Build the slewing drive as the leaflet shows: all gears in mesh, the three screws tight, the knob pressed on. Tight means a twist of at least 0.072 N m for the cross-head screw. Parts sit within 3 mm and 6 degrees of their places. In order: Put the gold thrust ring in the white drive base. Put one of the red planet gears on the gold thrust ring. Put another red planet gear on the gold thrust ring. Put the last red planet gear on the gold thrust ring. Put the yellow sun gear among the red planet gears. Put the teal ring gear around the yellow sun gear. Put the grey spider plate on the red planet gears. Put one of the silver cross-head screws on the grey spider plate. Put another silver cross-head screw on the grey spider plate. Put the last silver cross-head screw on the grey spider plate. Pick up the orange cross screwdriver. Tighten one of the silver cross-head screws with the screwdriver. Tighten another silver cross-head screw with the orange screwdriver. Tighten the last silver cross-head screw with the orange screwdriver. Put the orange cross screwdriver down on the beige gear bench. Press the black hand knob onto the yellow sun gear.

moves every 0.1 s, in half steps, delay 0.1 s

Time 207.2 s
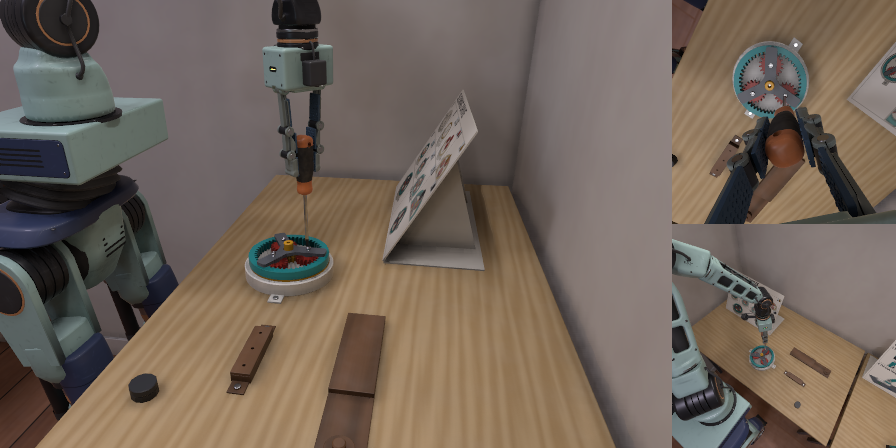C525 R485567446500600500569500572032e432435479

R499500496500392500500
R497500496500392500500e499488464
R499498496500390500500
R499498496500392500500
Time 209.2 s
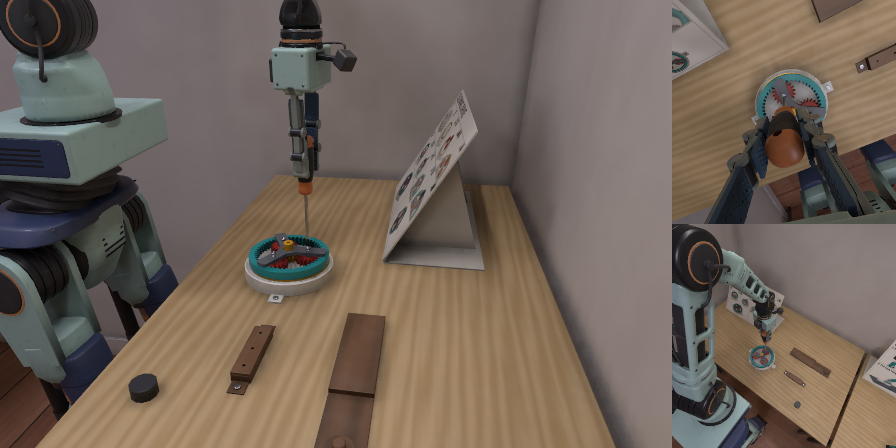C525 R488567447500600500465500406032e432428449

hold
R500502500
R500506500
R502508500
R500508500500502500500e508504490
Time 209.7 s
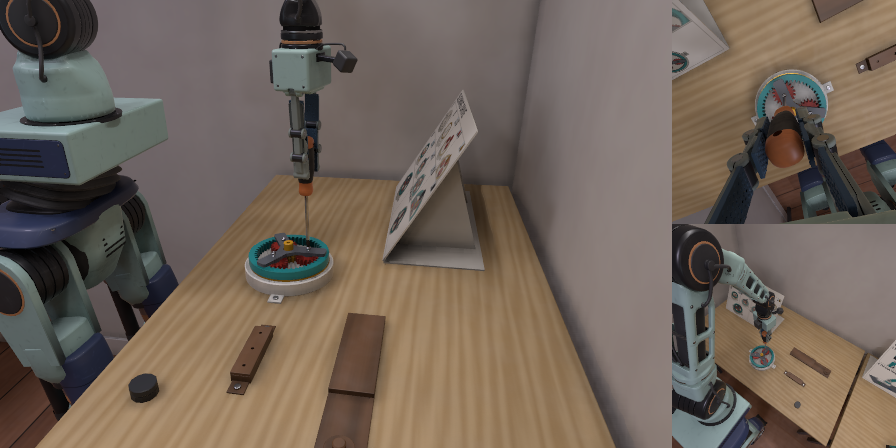C525 R488568447500600500465500406032e432429449

R500506498500514500500
R498508498500534500500
R498508498500566500500
R495508497500594500500
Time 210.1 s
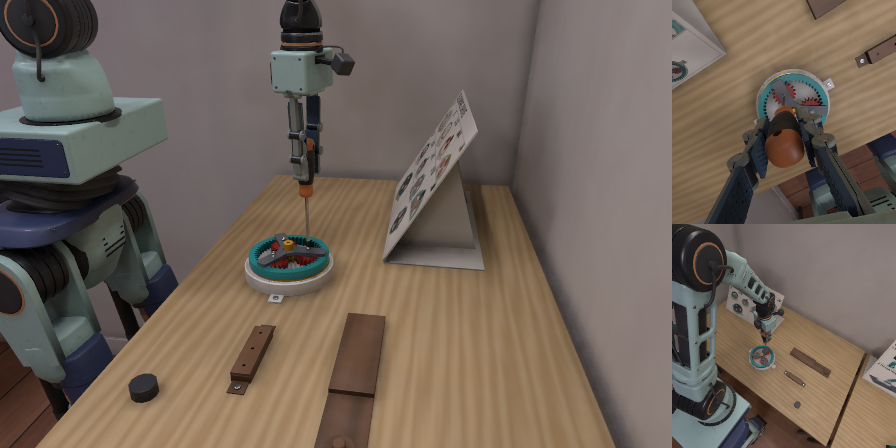C525 R488568447500600501454500411032e433429449

R497508496500606502500
R497508496500608502500e505506530
R496508501498608502500
R494508501498606500500
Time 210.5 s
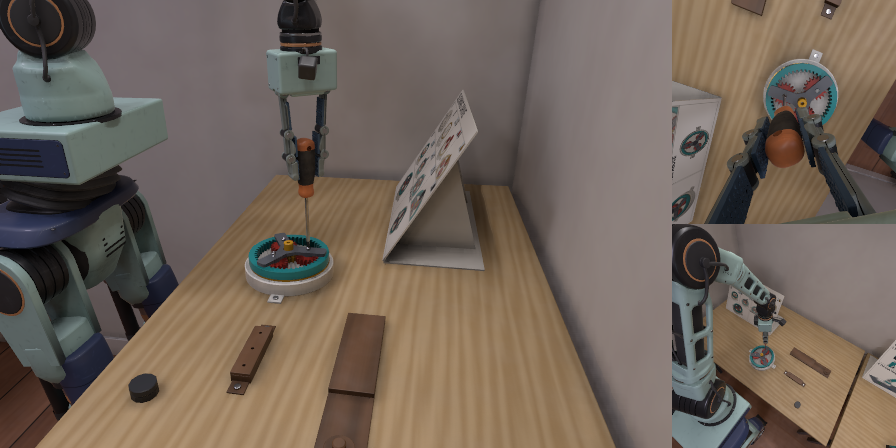C525 R488568445500600502406501467032e433429453

R494508503498608500500
R496508501500608502500
R496508501500610502500e506508533
R496508503500608502500
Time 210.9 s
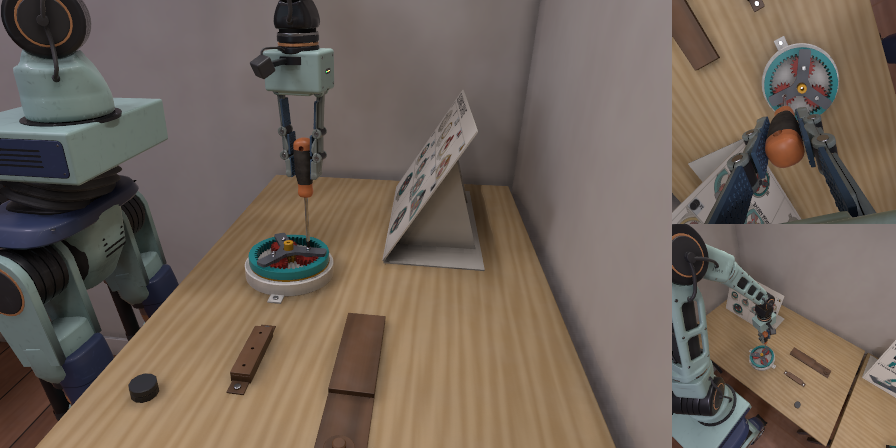C525 R488568445501600501411500545032e432429458

R497508505498608502500
R496508503500608502500
R497508505500610500500e505512540
R499508504500608502500
